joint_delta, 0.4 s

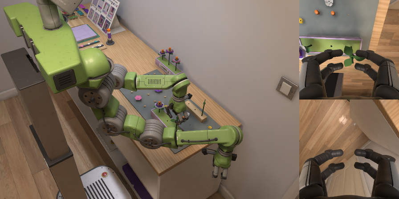R joints 44 15 43 49 129 136 41, 444 -554 124, 0 0 -100, 72 69 0, 24, tips 19 -20 130, 18 20 130, -18 20 131, -18 -20 131. L joints -46 32 37 30 138 123 -87, 479 -212 139, 0 0 -100, -1 -100 0, 27, tips 18 21 131, 18 -22 131, -18 -21 131, -18 22 130. Torso joints 781. Base. Camera -178 -898 1180, 42 59 -69, 82 -57 0

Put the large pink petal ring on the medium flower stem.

R500500500500500500500499t500500500i500500500m500500500r500500500 L502494555489462562466499t500500500i500500500m500500500r500500500 B500500500
